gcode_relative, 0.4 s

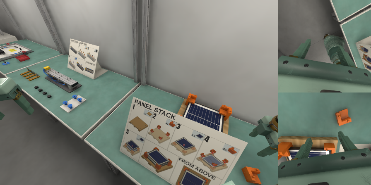R 194 -561 137, 0 -1 -100, -83 55 -1, 76. L 456 316 316, 0 0 -100, -1 -100 0, 77. Base. Camera 118 -22 616, 72 -20 -66, -26 -96 0

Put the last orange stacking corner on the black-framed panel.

T1 G91 G1 X-56.5 Y22.7 Z-53.4 A0.1 B-0.2 C6.1 S75.5
